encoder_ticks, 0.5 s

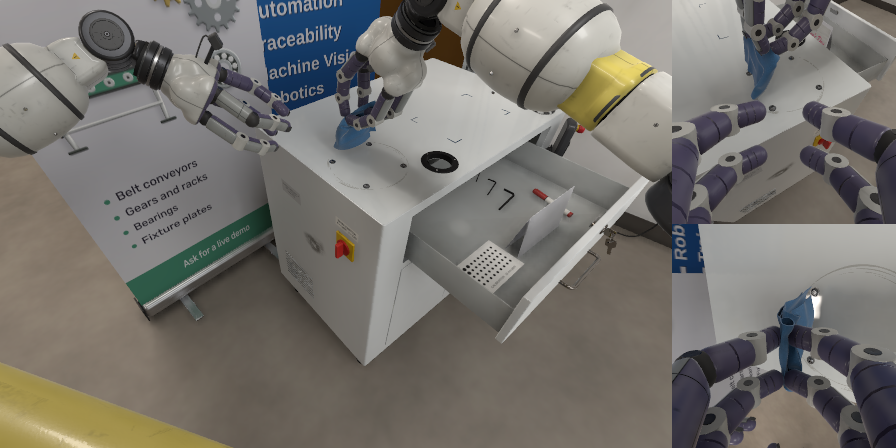R joints 91 -2 -73 52 -99 72 -3, 929 198 985, 30 44 -85, -46 -71 -53, 0, tips 29 -12 235, 29 14 235, -29 11 235, -29 -13 234. L joints 62 61 -48 95 -68 63 -131, 805 366 981, 35 -74 -58, -90 -43 0, 40, tips 29 33 235, 29 -33 234, -29 -33 234, -29 33 235. Torso joints 533. Camera 149 23 1400, 67 20 -71, 29 -96 0
3078,2021,1219,2645,924,2862,2011,0,29,-12,235,29,14,235,-29,11,235,-29,-13,234,2749,2744,1502,3131,1269,2769,562,40,29,33,235,29,-33,234,-29,-33,234,-29,33,235,533

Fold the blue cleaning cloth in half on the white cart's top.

3076,2025,1218,2656,916,2852,2036,0,29,9,225,29,-16,221,-29,-17,221,-29,14,221,2749,2744,1502,3131,1269,2769,562,40,29,33,235,29,-33,234,-29,-33,234,-29,33,235,533
